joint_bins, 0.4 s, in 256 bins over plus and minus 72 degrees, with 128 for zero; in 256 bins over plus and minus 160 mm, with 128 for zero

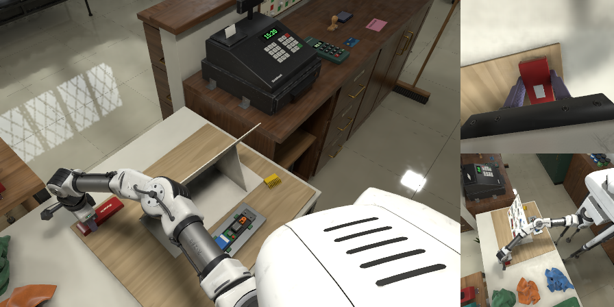R joints 19 93 -121 49 114 -70 115, 916 29 28, 0 0 -100, 100 0 0, 45. Torso joints 680. Base. Camera 202 131 1004, 44 -49 -75, -75 -66 0

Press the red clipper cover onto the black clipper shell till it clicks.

130 136 129 133 132 124 129 81 126 128 128 128
